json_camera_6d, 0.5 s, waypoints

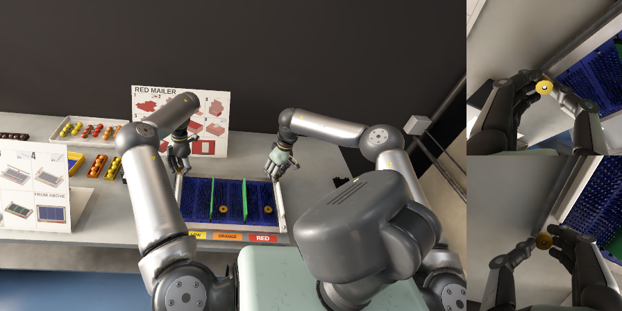R 178 82 1060, -11 78 62, -84 27 -48, 24, tips 0 -22 145, 23 14 146, 0 19 147, -23 14 146. L -214 55 1029, -11 79 61, 72 49 -50, 24, tips 0 21 145, 23 -12 146, 0 -20 147, -23 -12 146. Base. Camera 806, 11 -72 -68
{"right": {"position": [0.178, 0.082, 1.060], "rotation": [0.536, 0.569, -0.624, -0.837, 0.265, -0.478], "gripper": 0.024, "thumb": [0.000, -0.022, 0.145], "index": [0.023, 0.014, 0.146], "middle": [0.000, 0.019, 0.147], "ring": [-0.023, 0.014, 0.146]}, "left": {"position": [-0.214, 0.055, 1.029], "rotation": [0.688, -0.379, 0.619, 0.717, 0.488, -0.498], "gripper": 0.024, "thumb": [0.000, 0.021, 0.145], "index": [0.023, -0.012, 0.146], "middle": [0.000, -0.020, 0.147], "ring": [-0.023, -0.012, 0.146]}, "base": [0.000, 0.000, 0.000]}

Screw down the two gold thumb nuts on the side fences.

{"right": {"position": [0.182, 0.082, 1.062], "rotation": [0.367, 0.607, -0.705, -0.924, 0.153, -0.349], "gripper": 0.006, "thumb": [0.000, 0.015, 0.126], "index": [0.023, -0.004, 0.138], "middle": [0.000, -0.008, 0.135], "ring": [-0.023, -0.003, 0.138]}, "left": {"position": [-0.211, 0.057, 1.027], "rotation": [0.832, -0.264, 0.488, 0.545, 0.558, -0.626], "gripper": 0.007, "thumb": [0.000, -0.015, 0.124], "index": [0.023, 0.003, 0.138], "middle": [0.000, 0.006, 0.136], "ring": [-0.023, 0.003, 0.139]}, "base": [0.000, 0.000, 0.000]}
